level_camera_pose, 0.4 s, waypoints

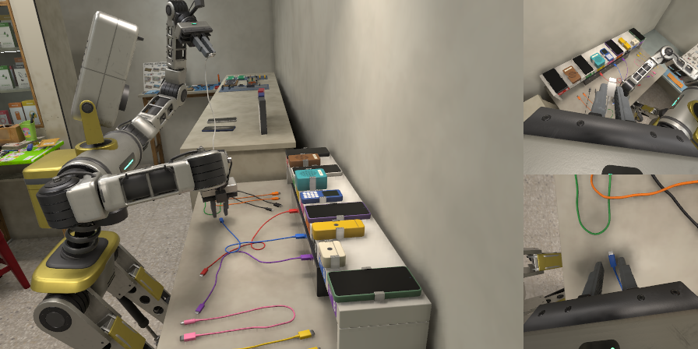R -173 573 1127, -8 97 25, 95 0 30, 27. L -175 77 1281, 52 65 -56, -74 1 -68, 15. Base. Camera 610, -2 37 93, 100 6 0
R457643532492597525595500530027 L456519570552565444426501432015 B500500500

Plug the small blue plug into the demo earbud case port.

R457649532493597525595500530027 L456519570551565444426501433000
